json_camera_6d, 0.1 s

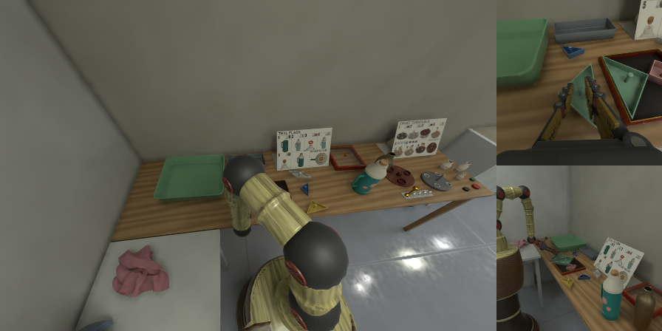R -35 222 1028, -2 -22 97, 100 -2 2, 25. Base. Camera 1779, 0 -66 -75
{"arm": {"position": [-0.035, 0.222, 1.028], "rotation": [-0.012, -0.975, -0.224, 1.000, -0.017, 0.022], "gripper": 0.025}, "base": [0.000, 0.000, 0.000]}

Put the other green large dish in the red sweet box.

{"arm": {"position": [-0.036, 0.228, 1.059], "rotation": [-0.026, -0.975, -0.222, 0.999, -0.031, 0.020], "gripper": 0.025}, "base": [0.000, 0.000, 0.000]}
